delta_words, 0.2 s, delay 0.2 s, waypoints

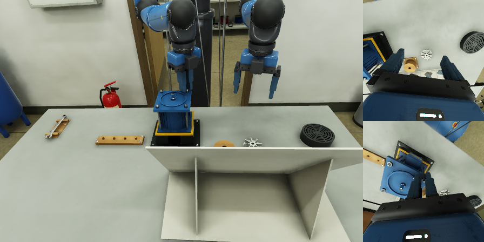R -8 356 624, 0 100 0, 82 0 58, 15. L 202 356 573, 0 100 0, 92 0 -38, 94. Camera 525, -4 63 78, 100 6 0

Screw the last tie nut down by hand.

R down 4 close 3 L away 1 tipaway 0
